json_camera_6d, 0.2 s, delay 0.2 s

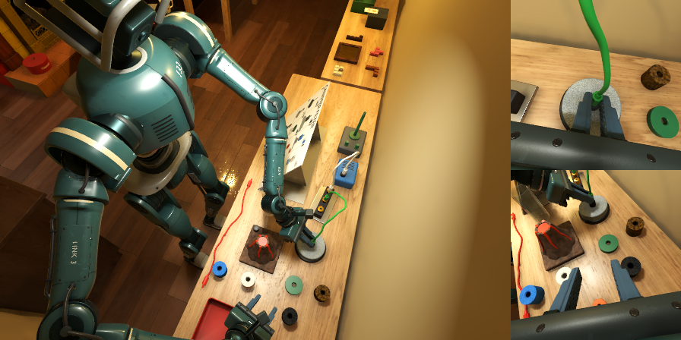R 26 375 757, 43 -11 89, 80 49 -33, 44. L 189 242 941, 64 65 41, -47 75 -47, 13. Base. Camera 996, -1 -53 -85
{"right": {"position": [0.026, 0.375, 0.757], "rotation": [0.407, -0.862, -0.303, 0.804, 0.495, -0.330], "gripper": 0.044}, "left": {"position": [0.189, 0.242, 0.941], "rotation": [0.609, -0.109, -0.786, -0.469, 0.750, -0.467], "gripper": 0.013}, "base": [0.000, 0.000, 0.000]}

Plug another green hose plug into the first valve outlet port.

{"right": {"position": [0.026, 0.375, 0.757], "rotation": [0.407, -0.862, -0.303, 0.804, 0.495, -0.330], "gripper": 0.044}, "left": {"position": [0.190, 0.243, 0.942], "rotation": [0.606, -0.111, -0.788, -0.468, 0.751, -0.466], "gripper": 0.028}, "base": [0.000, 0.000, 0.000]}
